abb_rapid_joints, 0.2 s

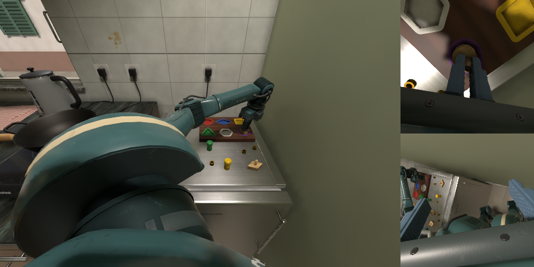R joints 31 132 44 96 -27 99 -126, 187 -237 580, 60 31 -74, -2 -92 -40, 110. L joints 65 49 -52 63 -123 101 104, 546 465 56, -2 17 -99, 99 14 0, 8. Torso joints 378. Base. Head 60 38. Camera 72 75 469, 39 68 -62, 87 -50 0
T_ROB_R: MoveAbsJ [30.5,131.8,44.3,96.4,-27.4,98.6,-125.6], vmax, fine, tool0;
T_ROB_R: g_MoveTo 110.0;
T_ROB_L: MoveAbsJ [65.2,48.6,-52.2,63.2,-122.6,100.9,103.8], vmax, fine, tool0;
T_ROB_L: g_MoveTo 8.4;
Set_torso [378.1];
Set_base [0.0,0.0,0.0];
Set_head [60.0,38.1];

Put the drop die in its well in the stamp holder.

T_ROB_L: MoveAbsJ [64.6,48.4,-52.4,62.7,-122.7,100.1,103.8], vmax, fine, tool0;
T_ROB_L: g_MoveTo 0.0;
Set_base [-0.1,-0.1,0.0];
